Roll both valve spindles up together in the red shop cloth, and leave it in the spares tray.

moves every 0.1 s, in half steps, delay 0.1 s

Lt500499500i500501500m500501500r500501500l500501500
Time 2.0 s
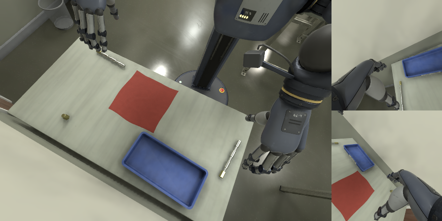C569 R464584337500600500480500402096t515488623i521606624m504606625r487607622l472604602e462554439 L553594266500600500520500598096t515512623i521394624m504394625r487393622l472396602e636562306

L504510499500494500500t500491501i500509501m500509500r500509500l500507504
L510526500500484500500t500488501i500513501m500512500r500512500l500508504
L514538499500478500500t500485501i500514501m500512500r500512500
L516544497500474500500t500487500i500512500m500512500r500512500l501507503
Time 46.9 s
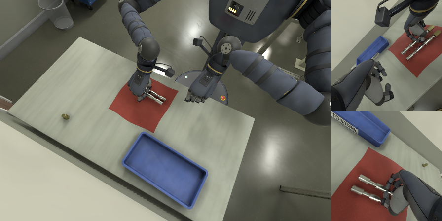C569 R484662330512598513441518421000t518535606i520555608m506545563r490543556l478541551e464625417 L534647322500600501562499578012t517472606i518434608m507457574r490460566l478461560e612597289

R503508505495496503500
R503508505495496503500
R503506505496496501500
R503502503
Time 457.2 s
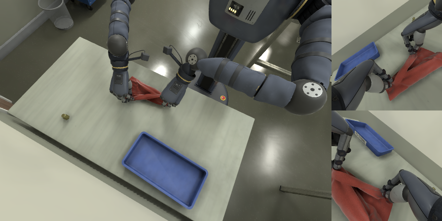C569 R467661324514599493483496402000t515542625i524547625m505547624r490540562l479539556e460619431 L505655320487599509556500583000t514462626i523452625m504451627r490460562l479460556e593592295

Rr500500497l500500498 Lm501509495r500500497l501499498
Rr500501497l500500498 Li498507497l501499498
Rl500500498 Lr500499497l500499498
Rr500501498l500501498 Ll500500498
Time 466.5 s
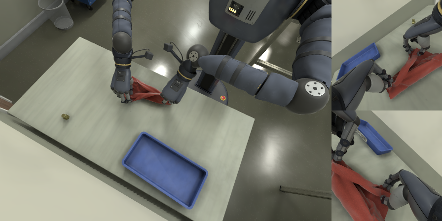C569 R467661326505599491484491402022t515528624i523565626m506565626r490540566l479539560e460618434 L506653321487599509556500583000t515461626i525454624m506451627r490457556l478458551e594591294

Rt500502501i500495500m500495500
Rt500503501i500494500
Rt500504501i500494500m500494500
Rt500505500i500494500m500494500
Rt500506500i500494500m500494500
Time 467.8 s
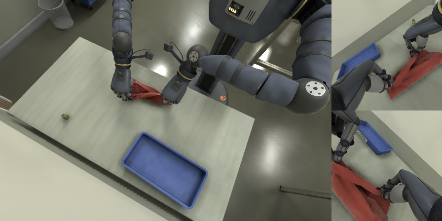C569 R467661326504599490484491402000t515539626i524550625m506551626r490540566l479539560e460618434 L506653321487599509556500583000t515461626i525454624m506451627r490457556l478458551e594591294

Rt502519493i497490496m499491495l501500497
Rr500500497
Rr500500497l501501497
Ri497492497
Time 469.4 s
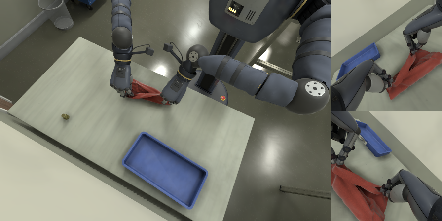C569 R467656327504599491485491402000t515546624i526548625m503546624r490543556l478541551e459617435 L506653321487599509556500583000t515461626i525454624m506451627r490457556l478458551e594591294

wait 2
R501492504e495488503
R502484510502502498500 L502498502
R503478514502504498500
R503478516502504498500 L502500502502500500500
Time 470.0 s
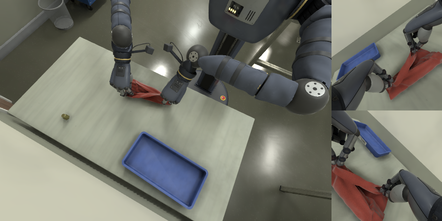C569 R467654329505600491483492402000t515546624i526548625m503546624r490543556l478541551e458614436 L506653321487599509556500583000t515461626i525454624m506451627r490457556l478458551e594591294

R503482516502506498500 L502500502
R506484517502506498500 L502500502502500498500
R509484521502506498500 L503498503503500497500
R510484525502508498500
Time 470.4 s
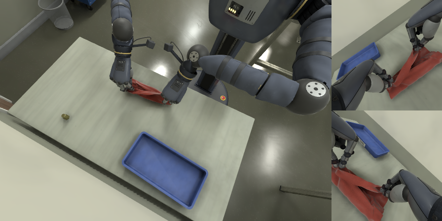C569 R468650332506599492479493402000t515546624i526548625m503546624r490543556l478541551e457612440 L506653322488599511556498583000t515461626i525454624m506451627r490457556l478458551e594591294

R508488527502508498500 L503500503504500499500
R508492527502508498500 L503500503505500497500
R510496528502508498500 L503500503507500496500
R510502528502508498500 L501500506509500496500
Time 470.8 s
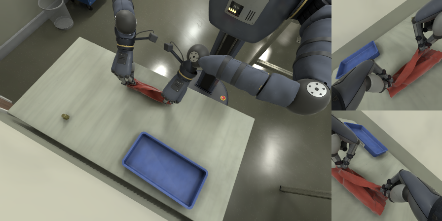C569 R470648338507599492473494404000t515546624i526548625m503546624r490543556l478541551e457609445 L507653323490598514555494583000t515461626i525454624m506451627r490457556l478458551e594591294

R512506528502506498500 L503500505509500496500
R510508526502504498500 L504500507509500496500
R510512525503504497500t502512494 L506504507509500496500
R509512523503504497500m501498499r499500500 L506506509511500495500
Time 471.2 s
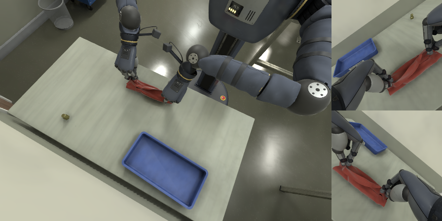C569 R473649345508599493469496405000t515553621i525545624m504541621r490543556l478541551e458607450 L508653324493597521555486582000t515461626i525454624m506451627r490457556l478458551e595591294

R509514521502502498500 L506508509511500495500
R508516517501502496500t500495502i498501500m501507503 L507508511511500495500
R507516513503502495500t499490503i498504501m501510504r500499504l501499503 L508510510509500496500
R505514511503502497500t499499500i497499499m500506503r500498506l501498505 L506512509509500496500
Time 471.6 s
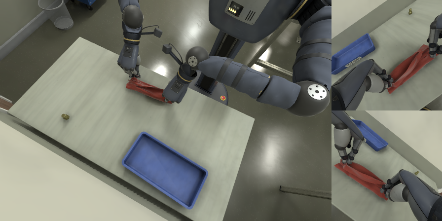C569 R474653349511599494466498406000t516552621i525548625m505541620r490543556l478541551e458606453 L509654327496596529554478581000t515461626i525454624m506451627r490457556l478458551e596593294

R501508506t501508496i497493497m500502501r500499503l500499503 L504508507
Rt502511495i497491496m500500501r500501499l500501499
R500500500r500501497l500501498
Rt502509496i497493497l501501498
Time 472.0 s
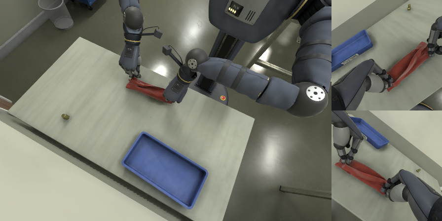C569 R475654350512599495466500406000t515554620i524548624m505541620r490542559l478541554e459606454 L510656328498595532554474580000t515461626i525454624m506451627r490457556l478458551e596594294

Rt501506497i497494498m500502502r500501498l500501498
hold
Rt501505498i497494498
Rt501504498i497494497m501503502l501500501
Rt501503499i498495498m501504503r500499501
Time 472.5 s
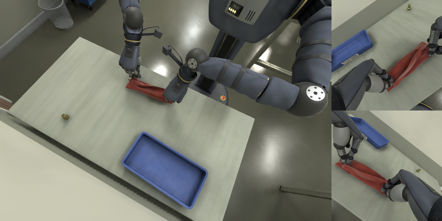C569 R475654350512599495466500406000t515553621i524549625m505541620r490543557l478542552e459606453 L510656328498595532554474580000t515461626i525454624m506451627r490457556l478458551e596594294

Rl501499501
Ri498495498
Rt501501499i498495498m500505503
Ri498496498r500500501l500500501
Rt501503499i498495498m500504503
Rt502508497i497493497m500502502r500501500
Rr500500499l500500499
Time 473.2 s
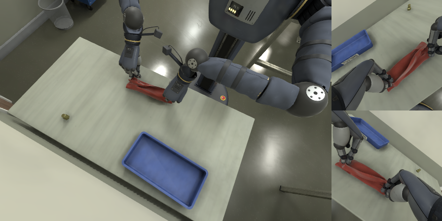C569 R475654350512599495466500406000t515553621i524549625m505541620r490542559l478541553e459606453 L510656328498595532554474580000t515461626i525454624m506451627r490457556l478458551e596594294

Rt502504498i498494497m501503502
Rt502503499i498495498m501504503
Rt501503498
hold
Rt501502499
Rt501505498i498494497m500503502
hold
Ri498494497
Rt502507496i497493497m500502501
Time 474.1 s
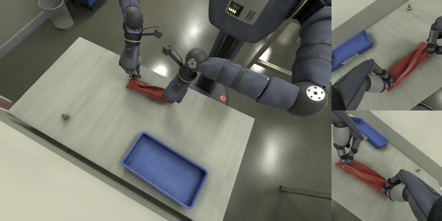C569 R475654350512599495466500406000t515554620i523549625m505541619r490542558l478541552e459606453 L510656328498595532554474580000t515461626i525454624m506451627r490457556l478458551e596594294

Rt502508496r500501499
Rt502509496i497492497m500501502l500501499
Rt503510495i498491496m500500501r500501499
R500496498t502506497i498494497m500503502l501500500
R497490495500502502500t501493501i500505500m501512504r500498503l500500502
R495486489500504502500t500479504i500512501m501519506r500496505l500499504
R497486486500504502500t501477504i501512501m501518505r500499505l501498506
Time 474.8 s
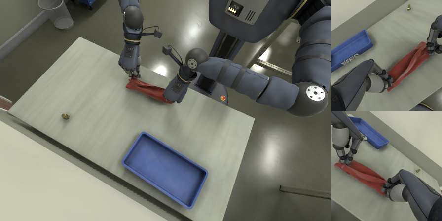C569 R474653349511599495465500406000t515554619i523550624m505542618r490541559l478541553e458607452 L510656328498595532554474580000t515461626i525454624m506451627r490457556l478458551e596594294

R496490482500506502500t500475505i501512501r500500503l501498505
R493496477499508504500i501510502m501517508r500500502
R493500477497508505500i499504500m501511503r500500502l500500502
R494504481497506505500t500497501i499502500m500506502r500500502
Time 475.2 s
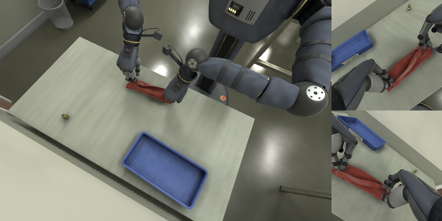C569 R473651345508599494460498408015t515531624i525563625m506559624r490540563l479539559e458610447 L510656328498595532554474580000t515461626i525454624m506451627r490457556l478458551e596594294

R495506487498504502500r500500502
R496508493
R500510498
R500514500
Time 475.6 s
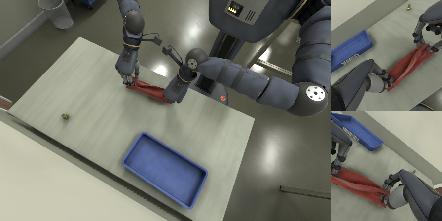C569 R472653342507600493458497409020t515529624i524564625m506564626r490540566l479539560e458612446 L510656328498595532554474580000t515461626i525454624m506451627r490457556l478458551e596594294

R500516500
R500516500
R498510500
hold
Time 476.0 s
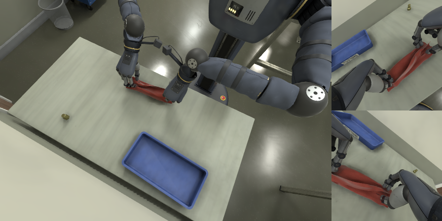C569 R472656342507600493458497409020t515529624i524564625m506564626r490540566l479539560e459613446 L510656328498595532554474580000t515461626i525454624m506451627r490457556l478458551e596594294

R500500500
hold
Rt500501500m500499500
Rt500506500i500496500m500494500
hold
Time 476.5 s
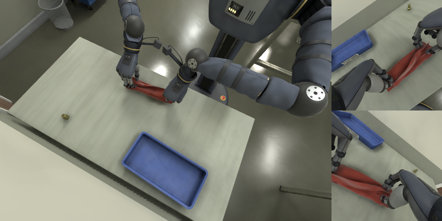C569 R472656342507600493458497409017t515531624i524563625m506562626r490540566l479539560e459613446 L510656328498595532554474580000t515461626i525454624m506451627r490457556l478458551e596594294

Rt500505500i500496500m500494500
Rt500505500i500496500m500494500
Rt500504500i500496500m500494499
Rt500505500i500495500m500494499
